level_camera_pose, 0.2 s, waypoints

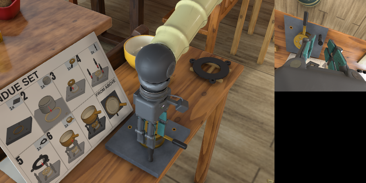R 37 632 544, 0 100 0, -57 0 -82, 40. Camera 770, 0 66 75, 100 0 0
R509658386500600500443500418040

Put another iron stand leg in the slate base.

R510652390500600500447500415040
